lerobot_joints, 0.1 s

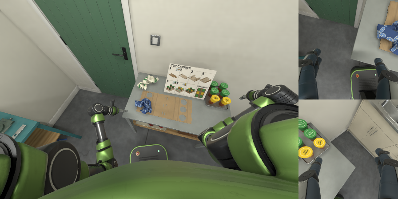R joints 63 18 121 22 -109 84, 318 -701 1129, -2 -66 -75, -82 -42 38, 126, tips 0 -75 146, 12 74 147, -12 74 147. L joints 14 -10 115 43 -98 66, 468 226 908, 42 0 -91, -15 -99 -7, 126, tips 0 75 145, 12 -74 147, -12 -74 147. Torso joints 695. Base. Head -6 60. Camera 99 -9 1684, 50 -5 -87, -10 -99 0
{"right_j1.pos": 63.3, "right_j2.pos": 18.0, "right_j3.pos": 121.0, "right_j4.pos": 22.2, "right_j5.pos": -109.2, "right_j6.pos": 83.7, "right_grip.pos": 100, "right_thumb_x.pos": 0.0, "right_thumb_y.pos": -74.9, "right_thumb_z.pos": 145.6, "right_index_x.pos": 11.5, "right_index_y.pos": 73.7, "right_index_z.pos": 146.7, "right_middle_x.pos": -11.5, "right_middle_y.pos": 73.7, "right_middle_z.pos": 146.7, "left_j1.pos": 14.1, "left_j2.pos": -9.9, "left_j3.pos": 115.4, "left_j4.pos": 42.6, "left_j5.pos": -97.8, "left_j6.pos": 66.1, "left_grip.pos": 100, "left_thumb_x.pos": 0.0, "left_thumb_y.pos": 75.2, "left_thumb_z.pos": 145.4, "left_index_x.pos": 11.5, "left_index_y.pos": -74.1, "left_index_z.pos": 146.5, "left_middle_x.pos": -11.5, "left_middle_y.pos": -74.1, "left_middle_z.pos": 146.5, "t1.pos": 695.2, "forward.pos": 0.0, "left.pos": 0.0, "turn_left.pos": 0.0, "pan.pos": -5.9, "tilt.pos": 59.9}

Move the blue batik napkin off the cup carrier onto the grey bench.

{"right_j1.pos": 59.0, "right_j2.pos": 12.6, "right_j3.pos": 124.6, "right_j4.pos": 30.4, "right_j5.pos": -109.5, "right_j6.pos": 103.1, "right_grip.pos": 100, "right_thumb_x.pos": 0.0, "right_thumb_y.pos": -74.8, "right_thumb_z.pos": 145.6, "right_index_x.pos": 11.5, "right_index_y.pos": 73.6, "right_index_z.pos": 146.8, "right_middle_x.pos": -11.5, "right_middle_y.pos": 73.6, "right_middle_z.pos": 146.8, "left_j1.pos": 14.1, "left_j2.pos": -9.9, "left_j3.pos": 115.3, "left_j4.pos": 42.7, "left_j5.pos": -97.8, "left_j6.pos": 66.1, "left_grip.pos": 100, "left_thumb_x.pos": 0.0, "left_thumb_y.pos": 75.2, "left_thumb_z.pos": 145.4, "left_index_x.pos": 11.5, "left_index_y.pos": -74.1, "left_index_z.pos": 146.5, "left_middle_x.pos": -11.5, "left_middle_y.pos": -74.1, "left_middle_z.pos": 146.5, "t1.pos": 695.2, "forward.pos": 0.0, "left.pos": 0.1, "turn_left.pos": 0.0, "pan.pos": -6.1, "tilt.pos": 59.8}
